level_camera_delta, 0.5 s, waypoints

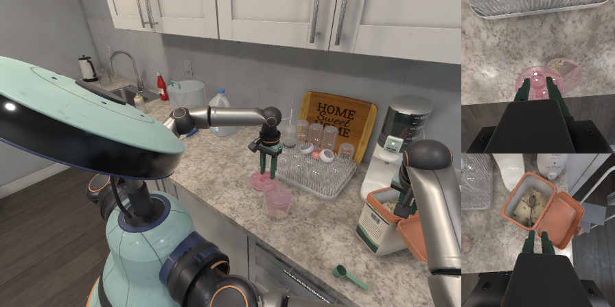R 416 474 427, 34 89 30, 65 1 -76, 13. L 107 575 706, -1 100 -1, 74 1 -68, 32. Camera 719, -3 56 83, 100 5 0

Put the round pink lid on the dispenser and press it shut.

R500500500 L547506460501500498468
